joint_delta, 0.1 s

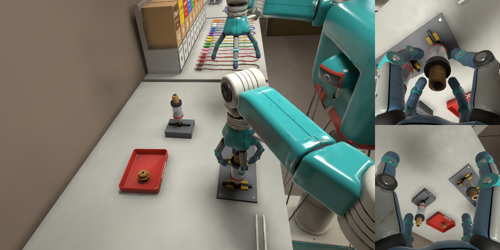R joints 92 29 -50 91 96 -113 -7, 416 -48 256, 0 0 -100, 0 100 0, 126, tips 0 -73 123, 72 0 123, 0 72 123, -72 0 123. L joints 65 70 -54 118 -89 95 162, 404 286 116, 0 0 -100, -19 98 0, 56, tips 0 35 123, 35 0 123, 0 -34 123, -34 0 123. Torso joints 459. Base. Camera 425 689 564, 19 -76 -63, -98 -16 -10

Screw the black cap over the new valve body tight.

L499502500500501500505501t500500500i500500500m500499500r499500499 B500500500
